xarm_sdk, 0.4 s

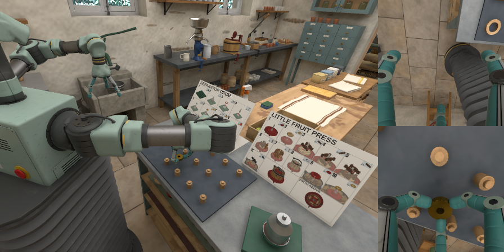R 359 -377 905, 0 0 -100, -61 -80 0, 32, tips 0 -25 131, 20 12 131, -21 12 131. L 497 91 1125, 0 0 -100, 0 -100 0, 142, tips 0 82 147, 71 -41 147, -71 -41 147. Base. Camera -293 -593 1550, 81 22 -55, 28 -96 4
right.set_servo_cartesian([359.5, -377.1, 905.1, 180.0, -0.4, -37.3])
right.set_gripper_position(193)
right.move_thumb(0.0, -25.1, 131.5)
right.move_index(20.0, 11.7, 131.0)
right.move_middle(-21.0, 12.1, 131.2)
left.set_servo_cartesian([496.7, 90.6, 1124.8, -179.9, 0.2, 0.1])
left.set_gripper_position(850)
left.move_thumb(0.0, 82.0, 146.6)
left.move_index(71.1, -41.0, 146.5)
left.move_middle(-71.1, -41.0, 146.5)
base.move(0.0, 0.0, 0.0)

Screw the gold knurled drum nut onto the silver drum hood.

right.set_servo_cartesian([306.2, -471.4, 945.2, 180.2, -0.2, -33.5])
right.set_gripper_position(107)
right.move_thumb(0.0, -19.1, 128.5)
right.move_index(12.6, 7.3, 126.9)
right.move_middle(-12.0, 7.2, 126.2)
left.set_servo_cartesian([495.7, 90.1, 1125.3, -179.9, 0.0, 0.1])
base.move(-0.1, 0.0, 0.0)
